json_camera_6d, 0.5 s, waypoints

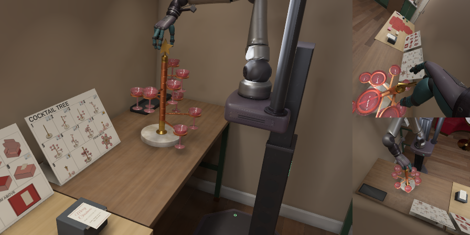R -54 -342 1455, -6 91 40, -67 27 -70, 82, tips 15 -1 125, 23 95 127, 6 98 126, -10 41 66, -21 39 60. Base. Camera 775, 6 -91 -41
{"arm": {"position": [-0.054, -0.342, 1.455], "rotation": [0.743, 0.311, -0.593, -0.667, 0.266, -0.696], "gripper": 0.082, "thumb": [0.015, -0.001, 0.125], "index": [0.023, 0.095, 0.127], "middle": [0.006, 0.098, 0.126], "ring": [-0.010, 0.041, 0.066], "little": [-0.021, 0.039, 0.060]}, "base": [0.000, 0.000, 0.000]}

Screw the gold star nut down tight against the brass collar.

{"arm": {"position": [-0.052, -0.342, 1.455], "rotation": [0.938, 0.184, -0.293, -0.342, 0.358, -0.869], "gripper": 0.048, "thumb": [0.015, 0.017, 0.125], "index": [0.023, 0.078, 0.125], "middle": [0.006, 0.081, 0.125], "ring": [-0.010, 0.041, 0.066], "little": [-0.022, 0.039, 0.060]}, "base": [0.000, 0.000, 0.000]}
